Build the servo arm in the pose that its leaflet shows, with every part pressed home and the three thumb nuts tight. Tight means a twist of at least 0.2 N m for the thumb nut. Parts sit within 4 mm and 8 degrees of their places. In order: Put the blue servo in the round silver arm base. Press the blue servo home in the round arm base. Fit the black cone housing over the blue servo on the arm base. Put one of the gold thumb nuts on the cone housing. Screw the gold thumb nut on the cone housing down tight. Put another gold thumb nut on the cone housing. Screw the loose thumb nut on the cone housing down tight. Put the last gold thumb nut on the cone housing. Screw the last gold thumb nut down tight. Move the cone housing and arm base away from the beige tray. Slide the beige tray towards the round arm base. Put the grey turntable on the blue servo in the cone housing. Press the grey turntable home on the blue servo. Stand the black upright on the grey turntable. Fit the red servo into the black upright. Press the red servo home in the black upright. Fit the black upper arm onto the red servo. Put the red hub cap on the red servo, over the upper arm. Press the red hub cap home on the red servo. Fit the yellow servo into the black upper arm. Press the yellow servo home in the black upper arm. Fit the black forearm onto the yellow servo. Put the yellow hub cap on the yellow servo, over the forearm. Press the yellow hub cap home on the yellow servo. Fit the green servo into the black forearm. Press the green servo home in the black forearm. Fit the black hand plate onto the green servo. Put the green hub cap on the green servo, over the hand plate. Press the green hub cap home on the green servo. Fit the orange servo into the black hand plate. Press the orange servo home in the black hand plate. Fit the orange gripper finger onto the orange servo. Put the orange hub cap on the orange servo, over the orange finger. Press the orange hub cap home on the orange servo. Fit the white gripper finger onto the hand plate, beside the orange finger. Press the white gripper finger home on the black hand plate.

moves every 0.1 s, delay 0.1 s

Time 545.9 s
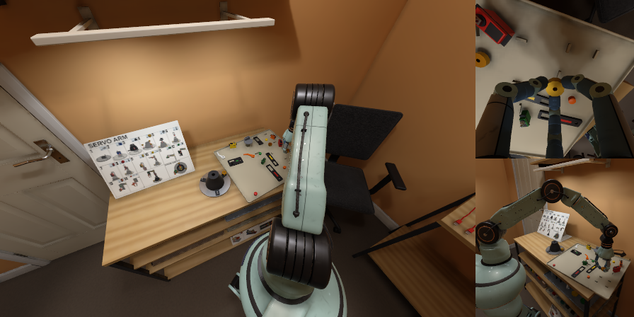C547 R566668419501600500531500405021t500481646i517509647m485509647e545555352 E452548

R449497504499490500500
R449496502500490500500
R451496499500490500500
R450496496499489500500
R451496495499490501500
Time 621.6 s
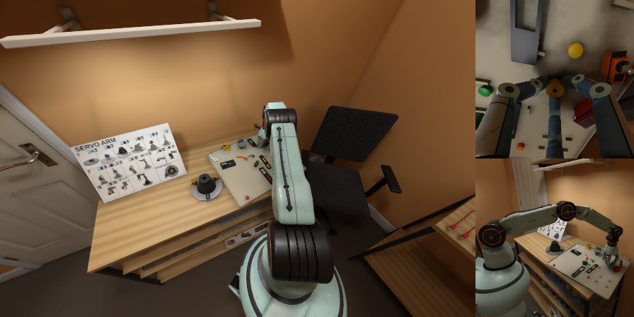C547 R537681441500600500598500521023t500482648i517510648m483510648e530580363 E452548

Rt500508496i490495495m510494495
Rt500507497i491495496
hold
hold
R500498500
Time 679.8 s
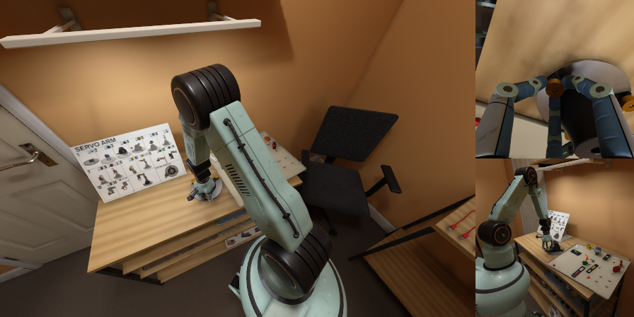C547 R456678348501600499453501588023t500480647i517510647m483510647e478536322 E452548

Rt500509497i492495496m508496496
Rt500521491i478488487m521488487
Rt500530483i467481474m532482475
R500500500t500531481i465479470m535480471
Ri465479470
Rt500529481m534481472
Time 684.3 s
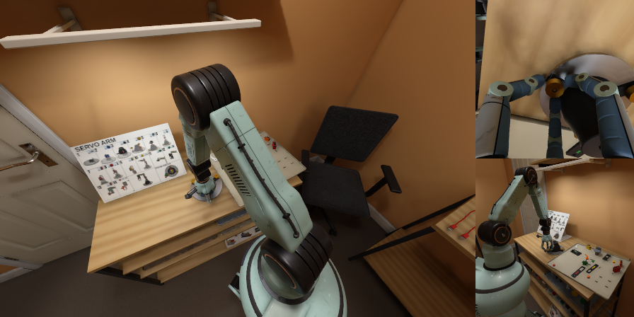C547 R456678348500600500464500593033t500475647i521512647m479513646e478536322 E452548

R500500500500491500500
hold
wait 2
Rt500506500i495497500m503498501
hold
Rt500506500i495497500m504497500
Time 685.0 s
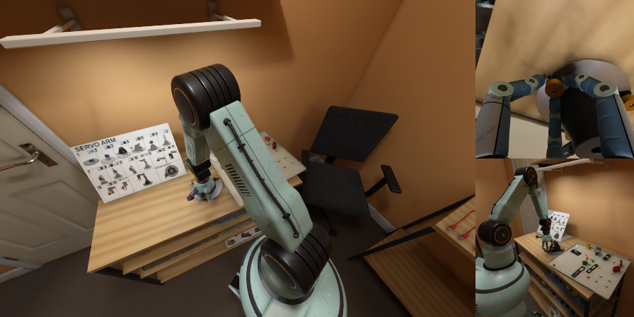C547 R456678348500600500454500589031t500477647i521512647m480512646e478536322 E452548

Rt500501500i495497500m505497500
Ri495497500m505497500
Rt500513494i486492492m514492492
Rt500524487i473485481m527485481
Rt500532480i465480469m535480470
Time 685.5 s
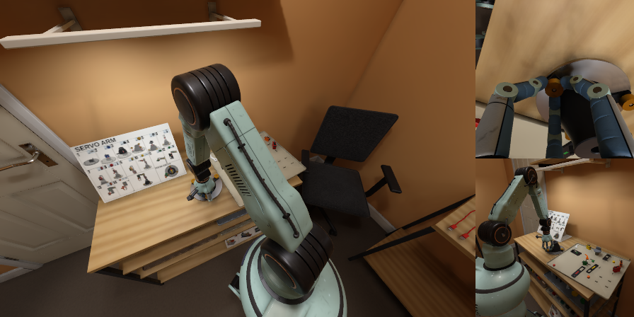C547 R456678348500600500454500589020t500481647i515508647m484509647e478536322 E452548

Rt500530481
Rm534481472
Rt500529482
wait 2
R499499500500505500500
R499499500500509500500
R499499500501511501500
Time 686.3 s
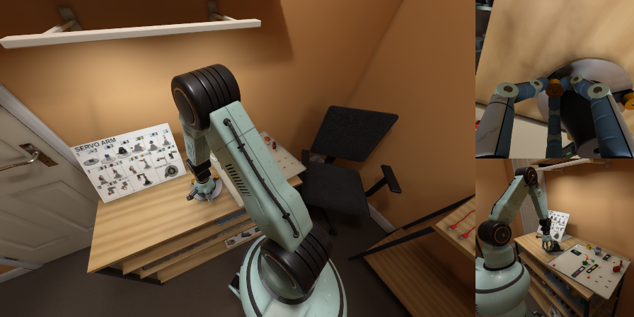C547 R456678348500600499458501591019t500483646i515508646m485508646e478536322 E452548

R499499500501512501500
R499499500500512500500
R499499500500512500500
R499499500500512500500
R499499500500512500500m530479474
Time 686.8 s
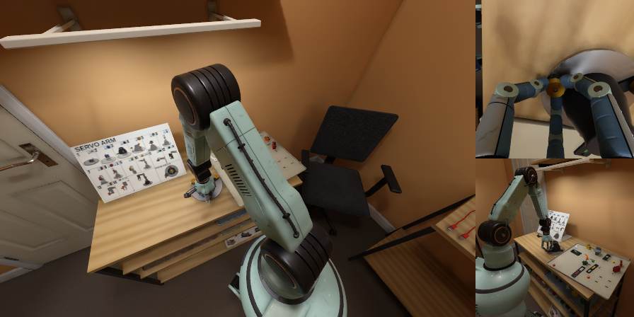C547 R456679348500600500478500598019t500483646i518506647m487510646e478536322 E452548

R499499501500512500500i462483470
R499499501500512500500
R499499501500509500500i461484469m528478474
R499499501500506500500
R499499501500505500500
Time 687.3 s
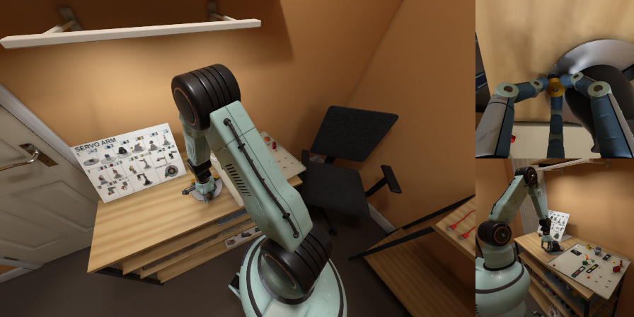C547 R456679348500600500497500600019t500483646i518506647m488510645e478536322 E452548

R499499501500504500500i461485470m527477475
R499499501501504500500
R499499501501505500500
Rt501529483i460486469m527476475
hold
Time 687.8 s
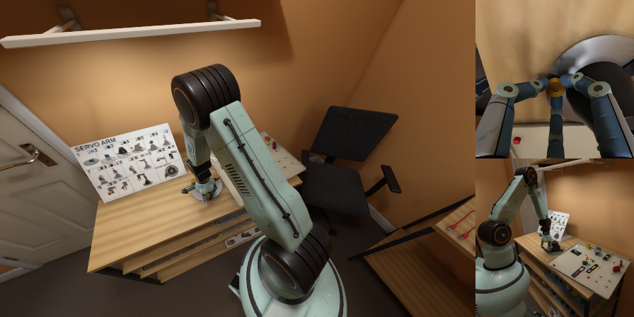C547 R456679348500600500503500600019t500483646i518506647m488510645e478536322 E452548

hold
Rt501515493i478491488m516487490
Rt500500499i500499500m501501500
Rt500498500i502501500m499502500
Rt500497500i503502500m497502500
Rt500496500i503504500m495502500
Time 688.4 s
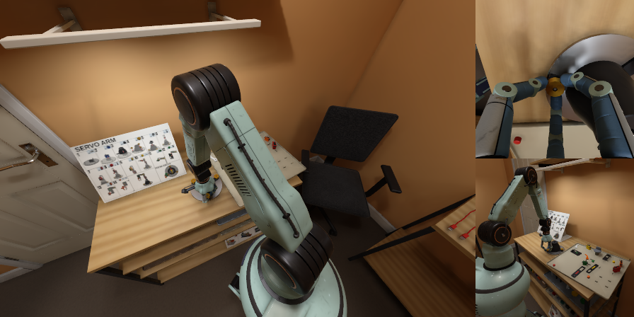C547 R456678348500600500504500600023t500480647i520506647m486511646e478536322 E452548

Rt500496500i502505500m493502500
Rt500497500m495501500
Rt500499500i500502499m497500500
Ri499502500
Rt500501500i499503500
hold
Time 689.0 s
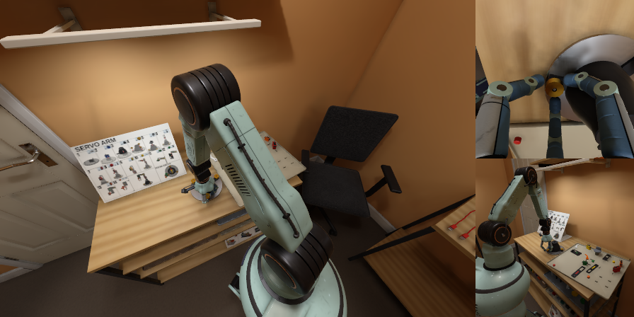C547 R456678348500600500504500600032t500476647i522511647m479513646e478536322 E452548

Ri499503500
Ri499503500
R500500500500496500500
R500499500500490500500i499504500
R500499500500485500500
R499500500500484500500i501500500
R499500500500484500500i501498500
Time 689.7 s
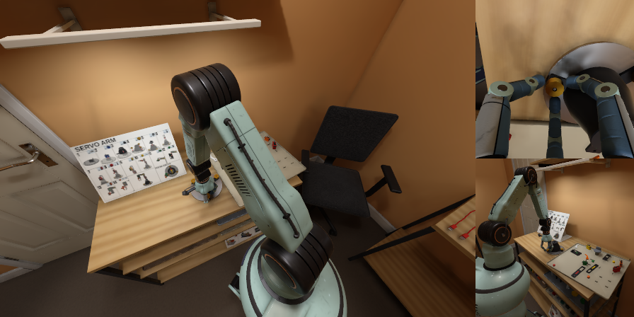C547 R455678348500600500487500599033t500476647i520515647m479513646e478535322 E452548

R500500500500483500500
R500500500500483500500
R499500500500484499500
R499500499500487499500
hold
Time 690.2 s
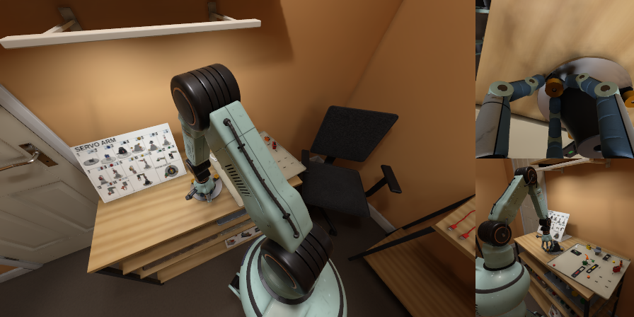C547 R455678348500600500457500590033t500476647i521513647m479513646e478536322 E452548

hold
hold
Rt500505500i496497500m503498500
hold
Rt500505500i496497500m503498500
Rt500505500i495498500m504498500
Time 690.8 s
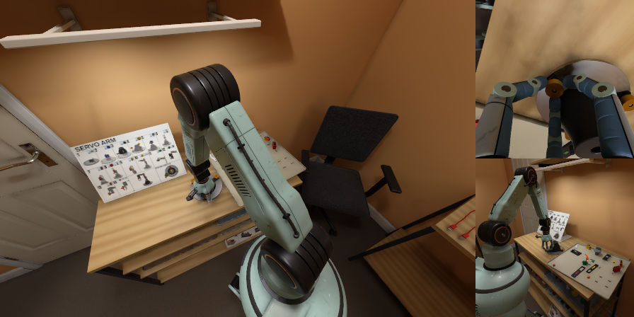C547 R455678348500600500455500589026t500480647i518510647m481511646e478536322 E452548

Rt500501500i495498500m504498500
Rt500501499i499499499m500499500
R500500501t500513494i485491491m514492492
Rt500524487i473484481m527484482
Rt500530481i465480471m534480472
Rm533480473
hold
Ri467481473m532480474
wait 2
R500499501500505500500
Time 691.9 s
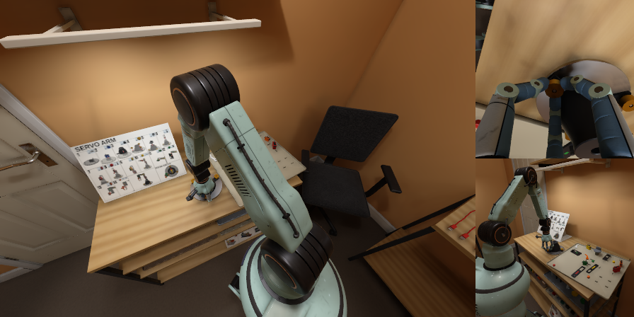C547 R455678348500600500455500589019t500483646i515508646m485510645e478536322 E452548

R500499501500509500500
R500499500500511501500
R500499500500512501500
R500499500500512500500i466481472m530478474
R499499500500511500500
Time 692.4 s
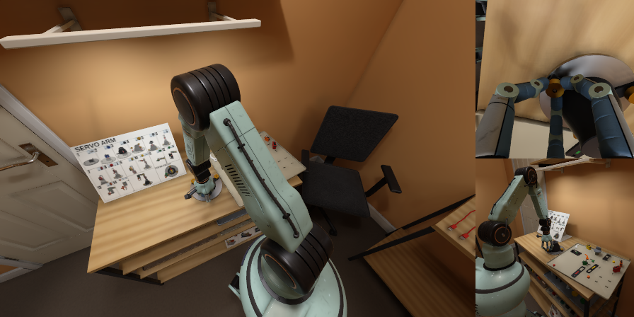C547 R455678348500600500470500595018t500483646i516508646m487511645e478536322 E452548

R499499500500511500500m527476475
R499499500500512500500
R499499500500509500500i464484472m526474475
R499499500500506500500
R500499500500504500500i462486472m524473476
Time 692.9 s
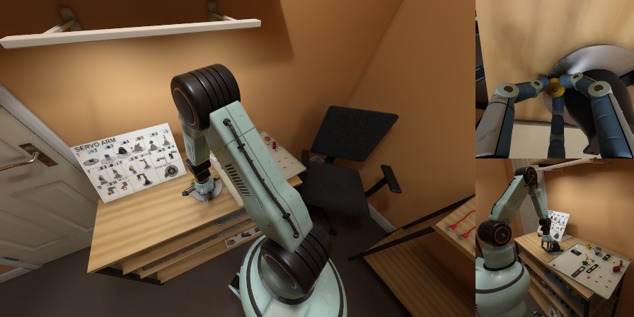C547 R455678348500600499488501599019t500483646i518505646m489513645e478536322 E452548

R500499500500504500500
R500500500500499500500t501529482i462487472m523472476
hold
Rt501529482i461487472m522471476
hold
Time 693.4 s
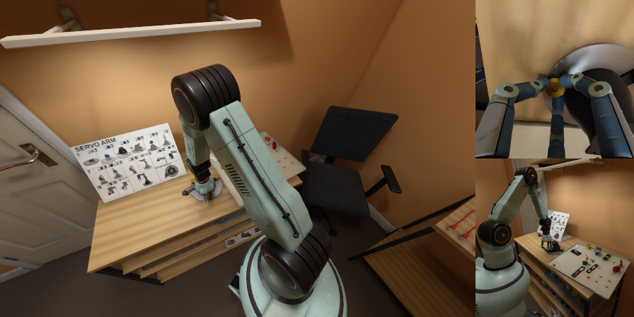C547 R455678348500600499490501599018t500483646i518506646m489512645e478536322 E452548

hold
Rt500516492i479492488m514484489
Rt500501500i499500500m501500500
Rt500498500i501501500m498501500
Rt500496500i502502500m496501500
Rt500496500i502502500m496501500
Rt500497500
Ri501502500m498500500
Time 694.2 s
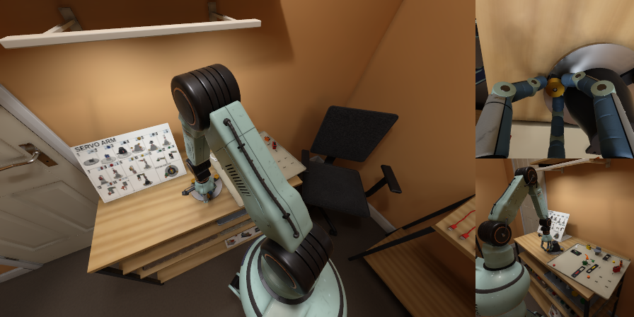C547 R455678348500600499490501600027t500478646i521507646m486514645e478536322 E452548

Rt500499500i500503500m496499501
Rt500499500i500503500m496498501
Rm496498501
Ri500502500
hold
Rm499500500
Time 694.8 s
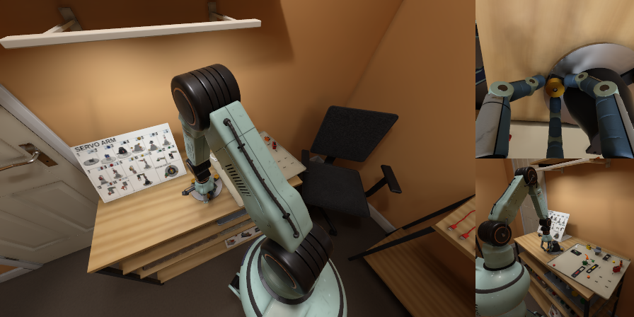C547 R455678348500600499490501600032t500476646i521512647m480512646e478536322 E452548

R500499500t500488500i510506500m489506500
R500497500t500476500i520512500m479512500
R500494500t500467500i528517500m471517500
R500489500t500470500i527516500m473516500
R500484500
R500480500m491505499
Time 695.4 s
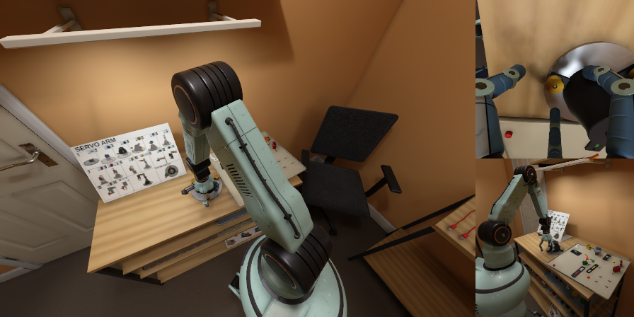C547 R455675348500600499490501600097t500442647i548528648m452528647e479534321 E452548

R500478499
R500476500
R500476501
R500476502500498500500
R499481504499495500500
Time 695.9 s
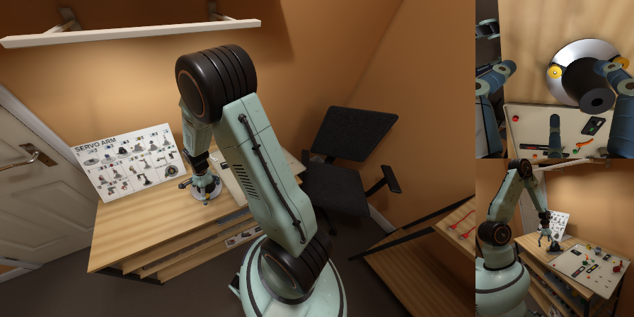C547 R455663348500600500490500600116t500434647i557533647m443533646e485526314 E452548

R498486507498493500500
R497492511498489500500
R497497515498485501500
R496499516497484501500
R496500516497483501500
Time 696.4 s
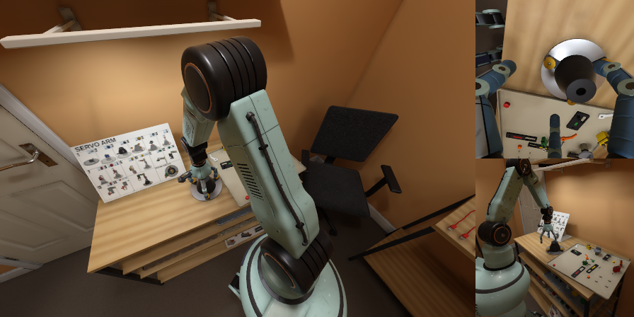C547 R454656352499600496473503596116t500434647i557533647m443533646e488524314 E452548

R496500517497483501500
R496500517497483501500
R496501516497483501500
R496500516497483501500
R496500516498483501500
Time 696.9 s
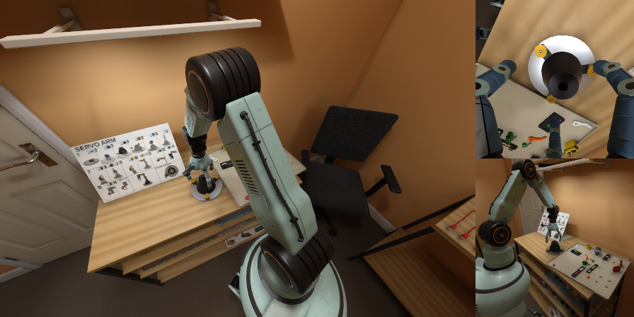C547 R452656361499599490444508582116t500434647i557533647m443533646e487529320 E452548

R497500516498483501500
R497500516497483501500
R496501516497483501500
R495501516497484501500
R496500516497483501500
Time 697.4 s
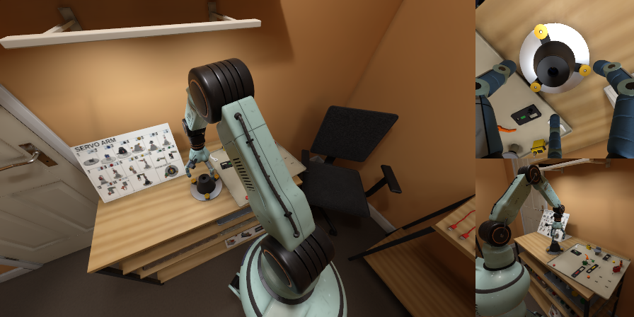C547 R450656370501599484420510559116t500434647i557533647m443533646e485535327 E452548

R496501516498484501500
R497503514498486501500
R498506511498488501500
R498509508499492501500
R498512504500496500500
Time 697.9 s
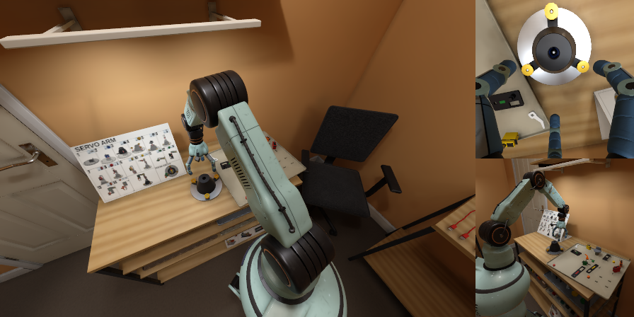C547 R448658378504598480406511533116t500434647i557533647m443533646e483543333 E452548

R499515501500498500500
R500515500
R500514500
R500511500
R500507500
